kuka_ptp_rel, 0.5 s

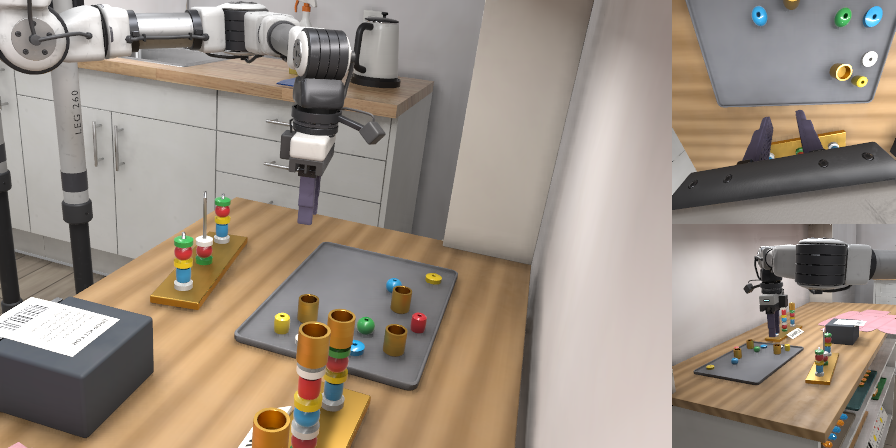R joints -69 94 89 108 86 91 117, 701 119 119, -1 0 -100, 40 -92 0, 33. Torso joints 635. Base. Camera 1141 -587 436, -45 81 -37, 85 52 9

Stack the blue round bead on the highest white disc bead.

PTP_REL {A1 10.03, A2 -3.28, A3 3.98, A4 -23.83, A5 3.14, A6 -2.92, A7 13.84}
